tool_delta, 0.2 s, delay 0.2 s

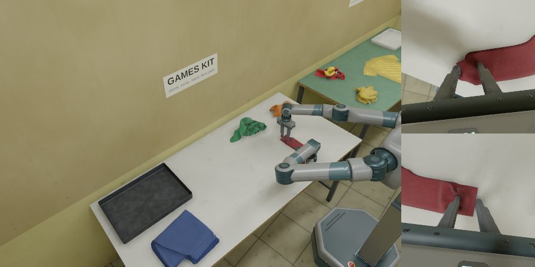R 537 1610 1580, 7 99 -8, -65 10 75, 40. L 606 1611 1259, 1 100 6, 26 -6 96, 47. Base. Camera 1625, -4 70 72, 100 6 0

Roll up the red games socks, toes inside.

R500494504500501500494 L500506502501500500494 B500500500
